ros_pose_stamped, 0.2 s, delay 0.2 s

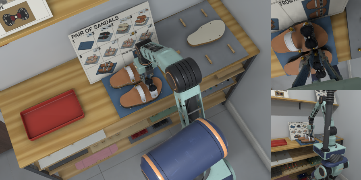R 468 3 73, -1 0 -100, 0 -100 0, 20. Base. Camera -124 277 1428, 38 -13 -92, -44 -90 -5
pose: {position: {x: 0.4679, y: 0.0031, z: 0.0726}, orientation: {x: 1.000, y: -0.001, z: -0.003, w: 0.000}}
gripper: {position: 0.0202}
base: {forward: 0.0000, left: 0.0000, turn_left: 0.000}

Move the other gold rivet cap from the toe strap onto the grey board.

pose: {position: {x: 0.4676, y: 0.0034, z: 0.0686}, orientation: {x: 1.000, y: 0.000, z: -0.003, w: 0.000}}
gripper: {position: 0.0207}
base: {forward: -0.0001, left: 0.0000, turn_left: 0.000}
